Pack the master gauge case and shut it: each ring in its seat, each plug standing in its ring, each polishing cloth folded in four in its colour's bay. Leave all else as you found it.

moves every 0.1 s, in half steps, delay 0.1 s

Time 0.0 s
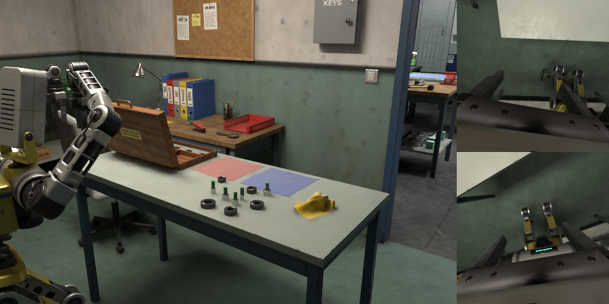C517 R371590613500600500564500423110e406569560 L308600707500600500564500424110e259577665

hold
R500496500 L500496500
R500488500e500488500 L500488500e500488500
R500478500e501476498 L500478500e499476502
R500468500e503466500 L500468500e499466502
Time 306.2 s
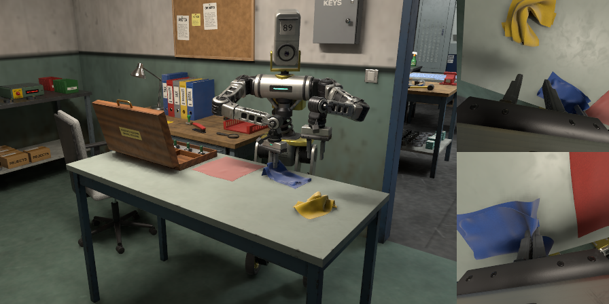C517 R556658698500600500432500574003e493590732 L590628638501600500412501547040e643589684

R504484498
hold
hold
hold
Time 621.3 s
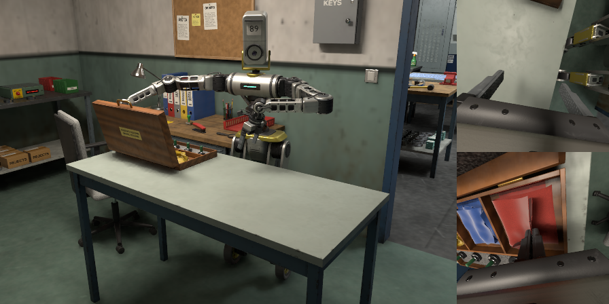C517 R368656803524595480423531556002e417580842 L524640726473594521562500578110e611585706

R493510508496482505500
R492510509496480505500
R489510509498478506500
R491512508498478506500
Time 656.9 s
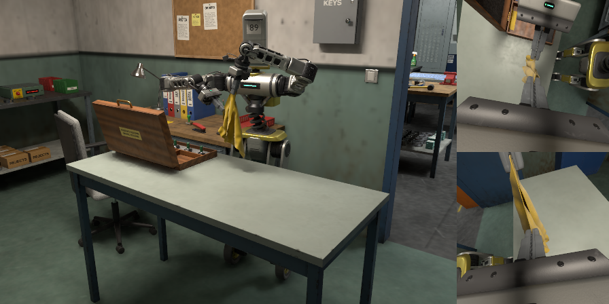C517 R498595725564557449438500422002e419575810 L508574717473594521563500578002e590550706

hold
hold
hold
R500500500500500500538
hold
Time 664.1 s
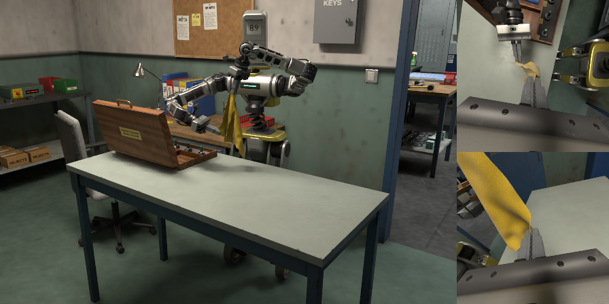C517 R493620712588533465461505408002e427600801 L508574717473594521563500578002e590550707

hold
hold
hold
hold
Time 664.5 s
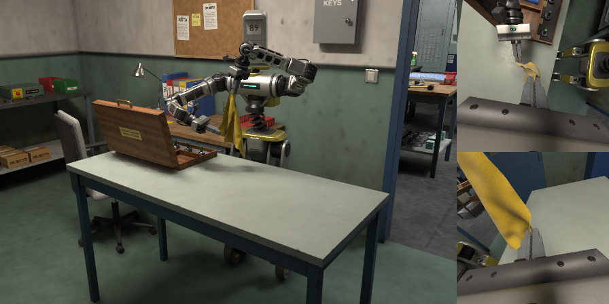C517 R493620712588533465461505408002e427600801 L508574717473594521563500578002e590550707

hold
hold
hold
R500500500500500503500
R493498499502502507500 L502502491498498499500
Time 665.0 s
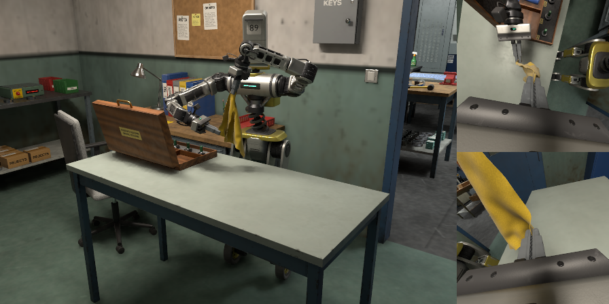C517 R493620712587534465461505408002e427600801 L508574717473594521563500578002e590550707

R484492500504506514500 L503506481496498499500
R480488501506508521500 L505508473493498499500
R477484502506508524500 L507510467492498501500
R472484505508508525500 L509514462490498499500
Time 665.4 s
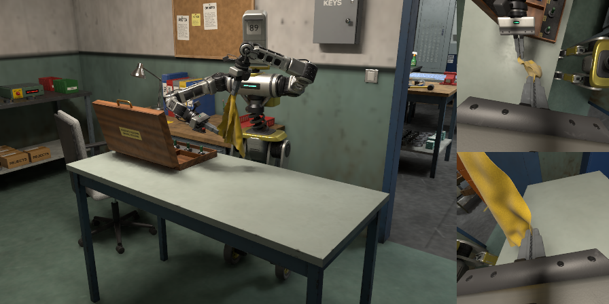C517 R490618712581545462457503410002e424592802 L509575712474595517562503579002e591551706

R469482505509510529500 L509516462490498499500
R468482504509510529500 L507516461490498499500
R470482504508510528500e493442502 L506516460490498499500
R472484502508510528500 L506516460490498499500
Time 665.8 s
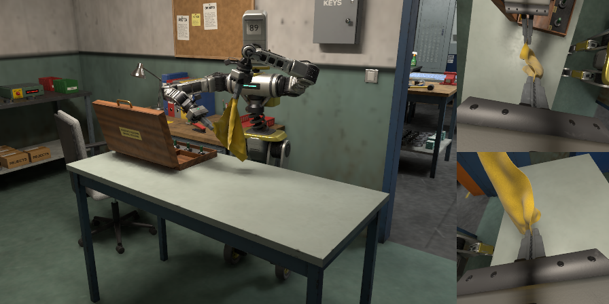C517 R483614713567563460450499413002e422581803 L511579704474596510561508579002e592552706

R472482502509510529500 L504516461490498499500e507498501
R474482499509510529500 L503516460487498500500
R474480496508510531500 L500516460487498500500
R476480495508510531500 L497520461490498499500
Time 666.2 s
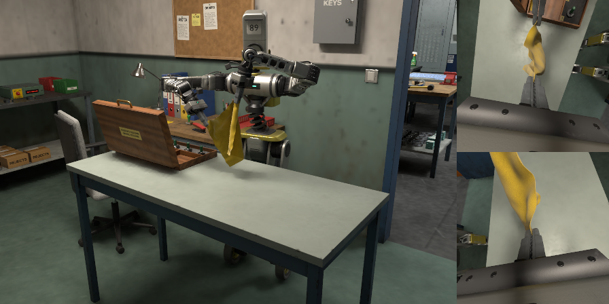C517 R477610713548578460444492417002e423570801 L512582695474597501560515579002e593553706

R475480492508510528500 L496520462490498499500
R478480492508510528500 L496522462489498501500
R479478490508510528500 L494524464489498501500
R482478490508510528500 L494524464490498499500
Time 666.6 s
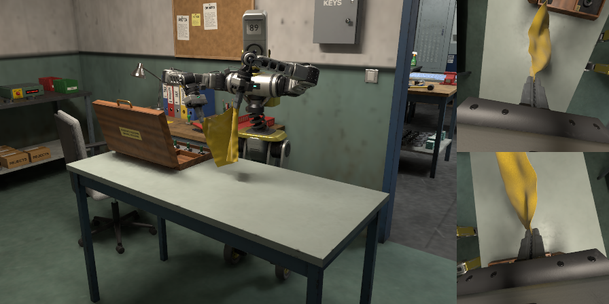C517 R472605711527589462441484421002e426561796 L511587686475597494559520578002e592555705

R482478490509510529500 L490522465490498499500
R481478489508510531500 L489522467490498499500
R482478487506510529500 L488522468490498499500
R485480490508510525500e532464475 L488520471490498499500
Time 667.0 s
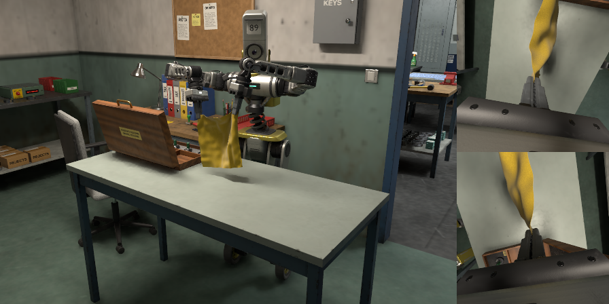C517 R467600709504594467439476424002e433553790 L509592679475596487558526577002e590557704

R488484490507508522500e530468478 L487518475492498501500
R489486491504506517500 L491514479493498499500
R492488493502504513500 L496510486494500500500
R494494498 L498504493
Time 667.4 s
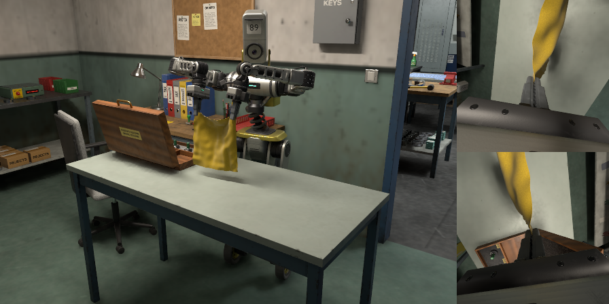C517 R465597707488595471439470427002e438548786 L507596674476595481557530577002e588558704

R498498499
hold
hold
L500500500
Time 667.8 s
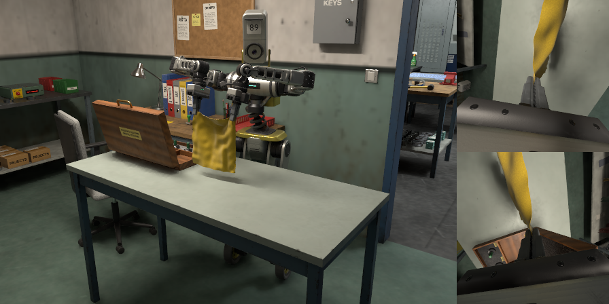C517 R464596707486595472439469427002e438548786 L507596673476595480557531576002e588558704

hold
hold
hold
hold
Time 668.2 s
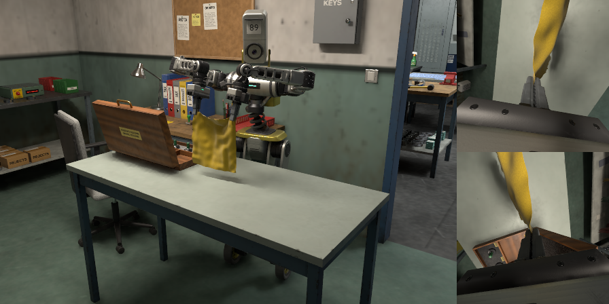C517 R464596707486595472439469427002e438548786 L507596673476595480557531576002e588558704

hold
hold
hold
hold
hold
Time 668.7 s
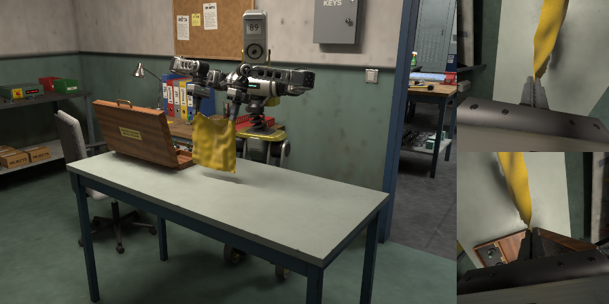C517 R464596707486595472439469427002e438548786 L507596673476595480557531576002e588558704

hold
R498512499500502503500 L498512496497500500500
R496526499499502504500 L501526493494500500500
R497536500498500506500 L505538494494500500500
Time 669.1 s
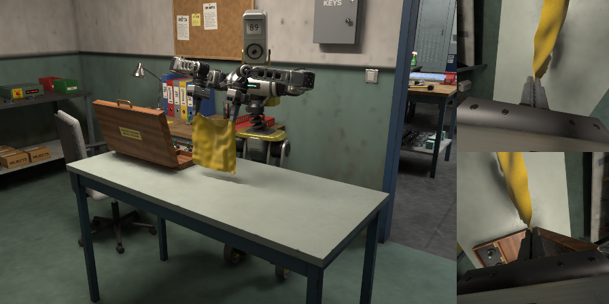C517 R464599707484595472439468427002e438549785 L507599672476594478557532575002e589559704

R499540504496500507500 L508544499493500502500e520512499
R507544514498500509500 L513544506490500502500
R513544519498500509500e496504502 L518542513492500501500
R516542522496500507500e496500502 L521540518493500502500
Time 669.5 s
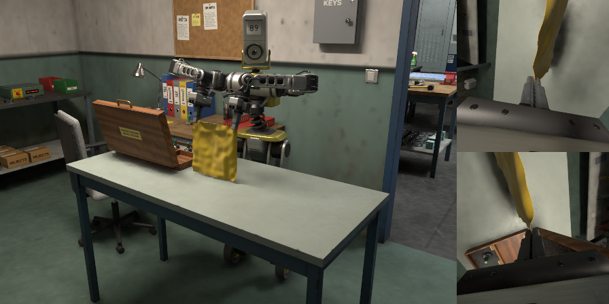C517 R465609709479593470441463428002e437551785 L509608674475593472557537573002e594562703

R519540524496500507500 L523540522493500502500
R519542527498500506500 L525540527493500502500
R521540528496500505500 L523538528
R521538528 L525540527496500502500
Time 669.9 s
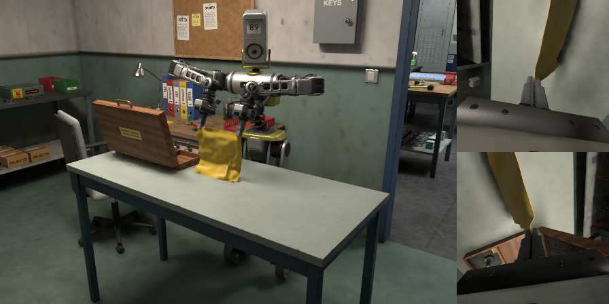C517 R469618715474591467443458429002e436553785 L514617679473591468556541571002e601565704

R521538531497500503500 L524538524495500503500
R521538531496500505500 L525538527495500503500
R519536530496500505500 L525538527496500502500
R519536530496500505500 L526536525496500502500
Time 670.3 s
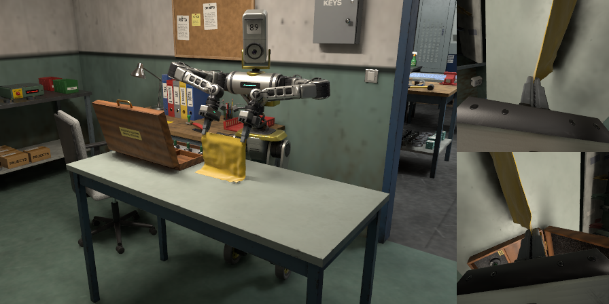C517 R474626721472589464444454430002e436556785 L520626685471589465555546570002e607569705

R522538530496500505500e509506487 L524536524496500502500
R524536531497502503500 L522534524496498502500
R522534532499502504500 L522534524496498502500
R522534532497500503500 L523534525495500503500
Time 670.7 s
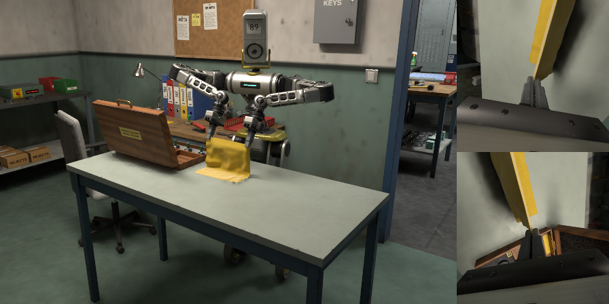C517 R479634728469587462445451432002e438558781 L524633691470587462554549569002e612573706

R521534531496500505500 L525536527495500503500
R522536530496500505500 L523538528496500502500
R522536527497500503500 L523536528496500502500
R517534523497500503500 L522534527496500502500
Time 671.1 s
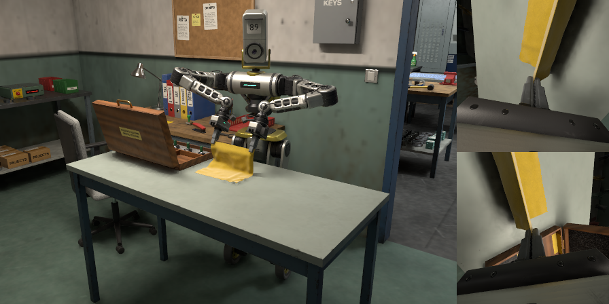C517 R484641734468585459447448433002e440563777 L529641697468585459553552567002e617578708

R514528520 L517530526497500503500
R513522516499500502500 L514522520
R511516512499500502500 L511514512497500500500
L505508507
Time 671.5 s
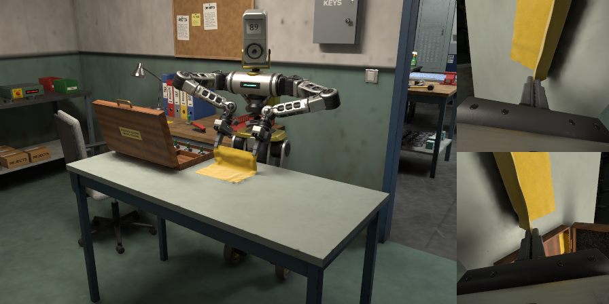C517 R487647738466584458448446434002e443567774 L533646702466584458553554566002e619581709

R502502501 L502502501
hold
hold
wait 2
R505506507499500502500 L505508507499500502500
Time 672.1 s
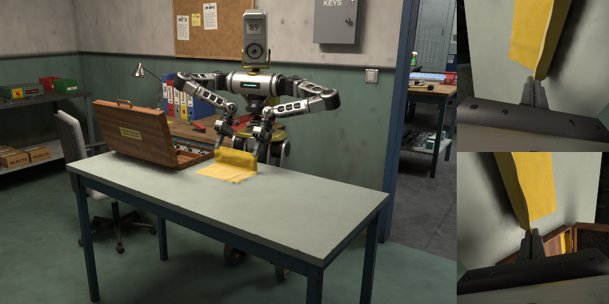C517 R487647738466584458448446434002e443567774 L533646702466584457553554565002e619581709

R511514515497500503500 L510518513e506506502
R517522523497500503500e521516481 L516524519497498503500e507510504
R520526525497500503500 L519526521496498505500
R519530527495500503500 L520530525496500505500
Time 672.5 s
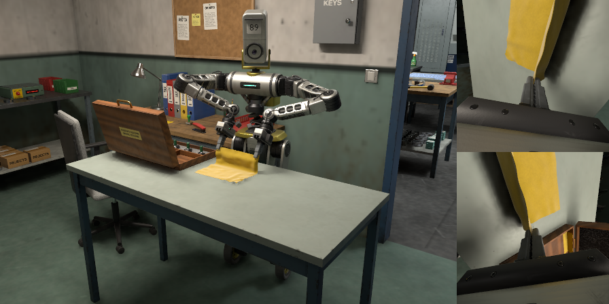C517 R489650741465583457448444435002e446570772 L535650704465583456552556565002e620583710

R519532530495502503500 L521530528496500502500
R521532528496500505500 L523532528496500502500
R521530528496500505500 L523532528495500503500
R523528528495500503500 L525530527496500505500
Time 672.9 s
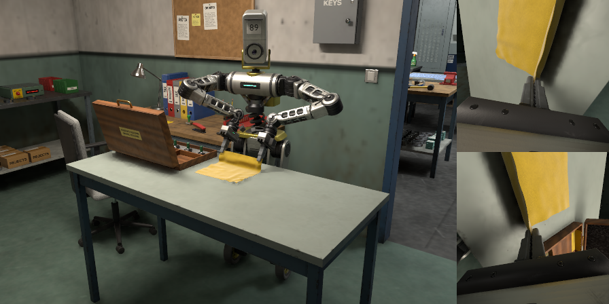C517 R494657748463580453450440437002e453579767 L540657711463581454550559563002e624589713

R523526528495500503500 L523528525496500505500
R520522525496500505500 L519524524495500503500
R517518520 L519518521
R513514516497500503500e523518491 L516514519497500503500
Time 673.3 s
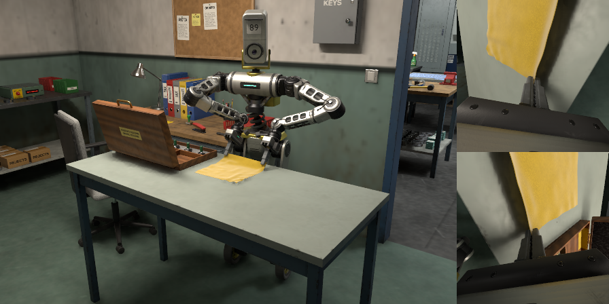C517 R499663753460577450452437439002e460587764 L544663717461578451548563561002e627593715

R510510513e522514493 L511510512
R506506508 L505506507
hold
hold
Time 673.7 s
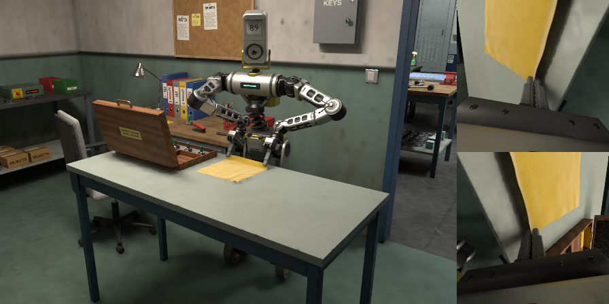C517 R501664756460576450452435440002e463589763 L546665719460577450547564560002e628594716

R500500500
R500500500500500500515 L500500500498500499514
R500500500500500500511 L500500500498500499511
hold
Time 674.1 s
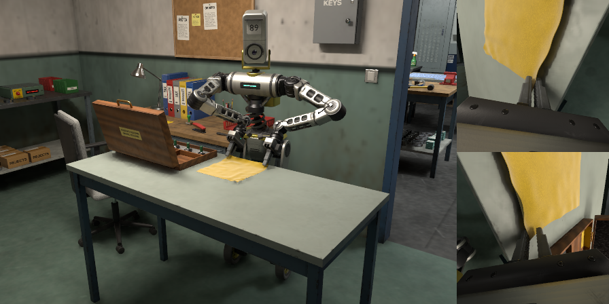C517 R501665756460576450452436440016e463589763 L546665719460577450548564560016e628595716

hold
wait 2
R499500502 L503500500
R490500512501500498500 L514498493503500500500
R478498523507500495500 L526496485505500497500
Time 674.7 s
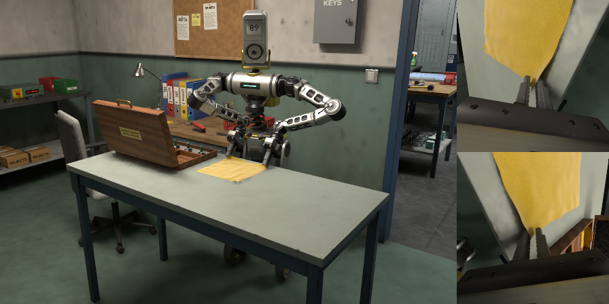C517 R500664757460577450452436440013e462589764 L548665719460577450548564561013e629594717

R473486522512500489500 L527484481512500489500e526460509
R475470513519500484500 L520472480517500483500e517452502
R480458501523500483500 L506458481521500481500
R487454491524500481500 L493452483524498481500
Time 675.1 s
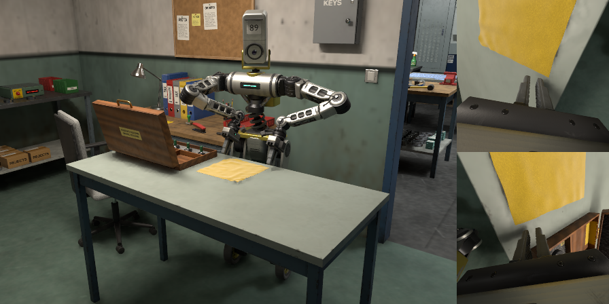C517 R495659759468586461446449432013e449579769 L552659714469586460554551567013e633584718

R490452481524500481500 L483454486524498481500
R491452471524500481511 L475458486525500480511
R490460462523500480500 L466462484524500481500
R488466455521500481509 L460464479523500483513
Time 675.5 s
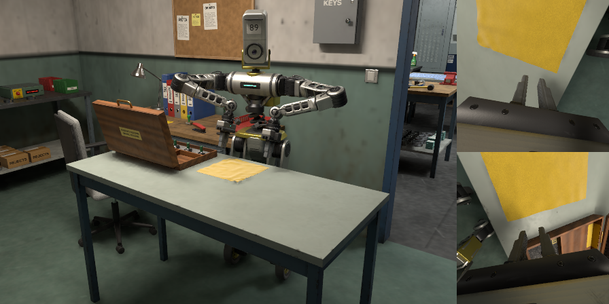C517 R493649754482596477440471425024e438568779 L546649711482596476559530575024e625577712

R489468451520500483500 L457464476521500481500
R491468450520500483510 L457462476520500483510
R490470454519500484500 L460466479520500486500
R490472460516500487500 L468472483516500487500
